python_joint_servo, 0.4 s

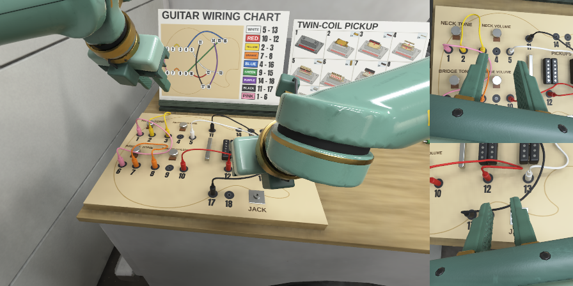R joints 131 28 -105 135 -138 93 -104, 452 -71 133, 61 8 -79, 13 -99 0, 22. L joints 120 38 -87 105 104 -91 81, 595 122 216, 59 -17 -79, -27 -96 0, 32. Torso joints 245. Base. Head 0 41. Camera 191 0 407, 75 0 -66, 0 -100 0
right.servo_j([2.295, 0.494, -1.836, 2.358, -2.401, 1.614, -1.819])
right.gripper.move(0.022)
left.servo_j([2.093, 0.662, -1.525, 1.835, 1.820, -1.592, 1.422])
left.gripper.move(0.032)
torso.move(0.245)
base.move(0.000, 0.000, 0.000)
head.move(0.001, 0.717)

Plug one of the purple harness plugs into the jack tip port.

right.servo_j([2.385, 0.750, -1.831, 2.342, -2.263, 1.539, -2.091])
right.gripper.move(0.027)
head.move(0.000, 0.716)
